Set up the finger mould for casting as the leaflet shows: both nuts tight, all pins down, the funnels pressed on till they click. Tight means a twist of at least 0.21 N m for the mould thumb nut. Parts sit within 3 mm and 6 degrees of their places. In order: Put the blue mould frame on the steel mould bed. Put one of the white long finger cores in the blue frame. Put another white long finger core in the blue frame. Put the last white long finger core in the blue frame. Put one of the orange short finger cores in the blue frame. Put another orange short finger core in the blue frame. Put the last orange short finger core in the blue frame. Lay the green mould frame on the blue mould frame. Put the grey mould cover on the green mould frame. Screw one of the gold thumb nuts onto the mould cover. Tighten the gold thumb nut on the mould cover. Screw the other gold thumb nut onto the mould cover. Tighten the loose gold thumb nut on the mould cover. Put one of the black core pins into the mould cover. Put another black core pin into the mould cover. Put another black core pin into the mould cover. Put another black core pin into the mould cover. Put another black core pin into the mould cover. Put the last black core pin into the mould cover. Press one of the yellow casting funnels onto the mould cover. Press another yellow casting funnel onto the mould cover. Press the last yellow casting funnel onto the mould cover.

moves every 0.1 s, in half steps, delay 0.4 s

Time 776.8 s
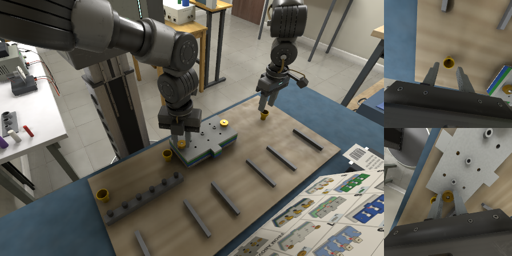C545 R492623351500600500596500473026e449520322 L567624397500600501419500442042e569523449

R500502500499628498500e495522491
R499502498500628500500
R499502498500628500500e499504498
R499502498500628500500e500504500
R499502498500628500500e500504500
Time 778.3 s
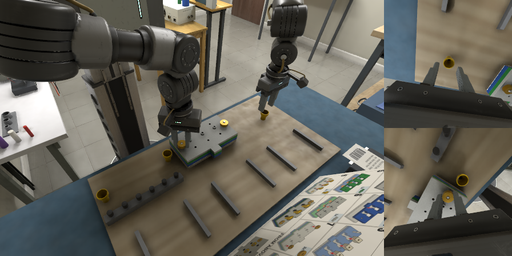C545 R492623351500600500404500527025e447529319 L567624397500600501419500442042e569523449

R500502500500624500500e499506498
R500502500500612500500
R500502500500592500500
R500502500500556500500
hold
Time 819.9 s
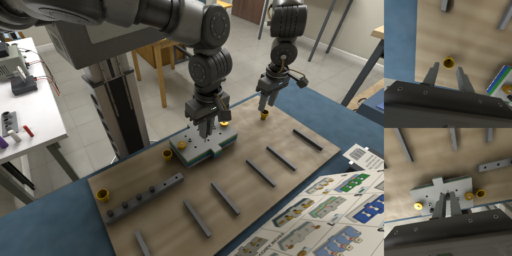C545 R511612354500600500418500443012e457514333 L567624397500600501419500442042e569523449

R506512506
R500508500
R500504500
R500502500
hold
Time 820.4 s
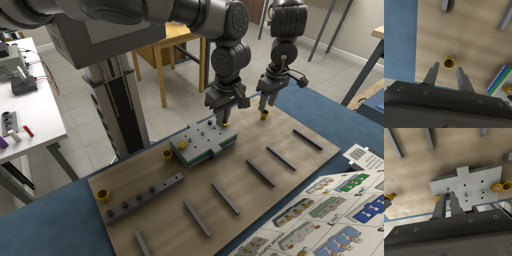C545 R523615366500600500418500443012e468520349 L567624397500600501419500442042e569523449

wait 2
R499502498
R499504498
R497506499
R498506501
R498508501
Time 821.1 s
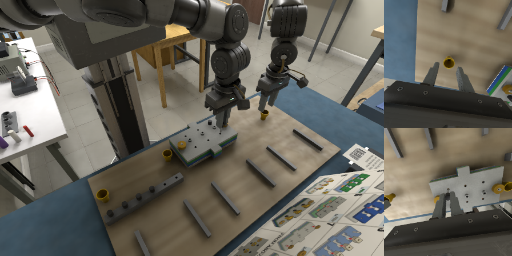C545 R523616366500600500418500443012e469521349 L567624397500600501419500442042e569523449

R500508500
R500510500
R500510500
R500512500
R500512500
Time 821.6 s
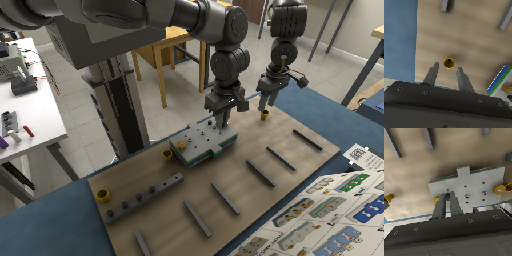C545 R523617366500600500418500443012e469521349 L567624397500600501419500442042e569523449

R500512500
R500512500
R498512501
R498512501
R500512500
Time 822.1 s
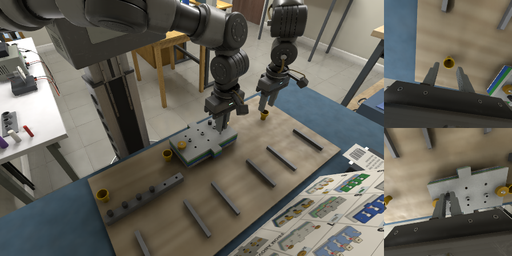C545 R523620365500600500418500443012e469523349 L567624397500600501419500442042e569523449

R500514500
R500512500
hold
hold
R498502501500500500514
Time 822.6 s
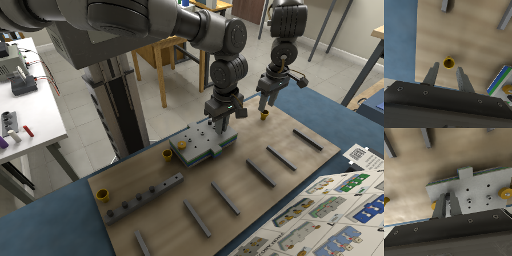C545 R523623366500600500418500443012e469526349 L567624397500600501419500442042e569523449

R498502501500500500510
hold
hold
R499498498
R499488498
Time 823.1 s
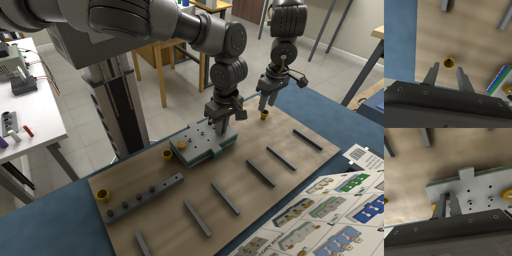C545 R523624366500600500418500443014e470527349 L567624397500600501419500442042e569523449

R499476498
R488470488
R473470474500500500503
R450476453e460464442
R432482434
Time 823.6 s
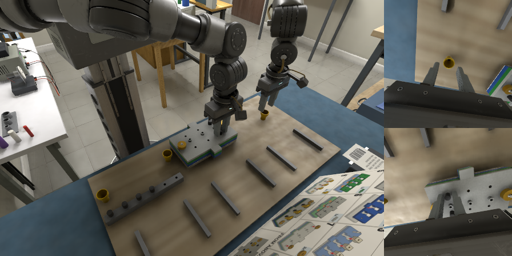C545 R523624366500600500418500443022e470526349 L567624397500600501419500442042e569523449

R420490422
R416492420
R417496422
R417498422
R415502421
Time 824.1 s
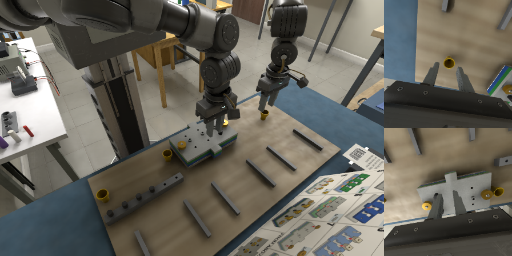C545 R515618358500600500418500443025e463519339 L567624397500600501419500442042e569523449

R415502421e420488438
R416506420e418490442
R417508422e419494448
R424512429e426500456
R435514439
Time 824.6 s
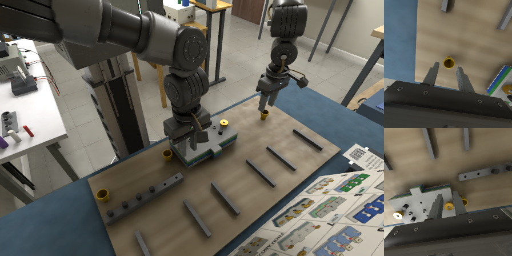C545 R495617339500600500418500443025e445516320 L567624397500600501419500442042e569523449

R455516457
R472518473e472520482
R488514488e486524488
R495510496e492524491
hold
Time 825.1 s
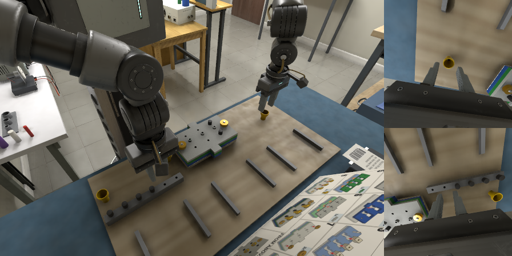C545 R476619321500600500418500443025e427515308 L567624397500600501419500442042e569523449

R500502500
hold
hold
R501514502500502500500
R501526502
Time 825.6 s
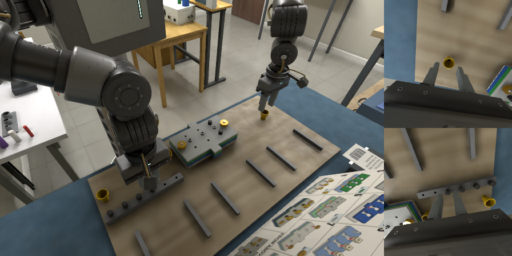C545 R472622317500600500418500443025e422519305 L567624397500600501419500442042e569523449

R498530501
R498522501
R500514500
R500508500
hold
